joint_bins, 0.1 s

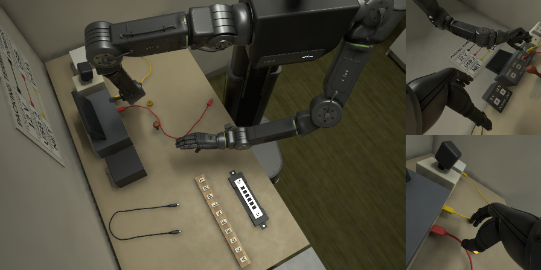R joints -18 93 -79 103 63 -33 -149, -57 -533 95, 2 -11 -99, -100 -3 -1, 37, tips 13 14 105, 20 64 105, 6 64 106, -8 34 56, -18 33 50. L joints 38 -12 -112 62 -133 -19 168, 219 -334 144, 5 -74 -67, 20 67 -72, 81, tips 13 10 103, 18 -89 104, 3 -90 105, -11 -90 102, -24 -88 86. Torso joints 864. Base. Camera 663 -358 1198, -41 7 -91, 16 99 1

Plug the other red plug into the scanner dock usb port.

128 127 128 132 131 128 138 118 128 128 128 128 128 128 128 128 128 128 128 128 128 128 128 128 128 128 128 128 128 128 255 128 128 128 128 128 128 128 128 128 128 128 128 128 128 128 128 128 128 128
